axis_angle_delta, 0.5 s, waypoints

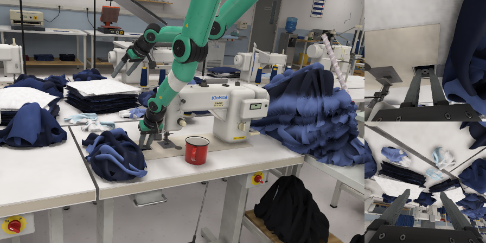R 534 -15 1000, 64 0 -76, 0 100 0, 80. L 304 89 764, 41 -23 -88, 49 87 0, 20. Base. Camera -433 994 1277, 51 -80 -32, -83 -56 9

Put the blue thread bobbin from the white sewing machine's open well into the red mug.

right position: 0.0 0.0 0.0
left position: -7.0 2.2 8.7; rotation: -0.32 -0.48 -0.82 11.7; gripper: 1.4
base: 0.0 0.0 0.0
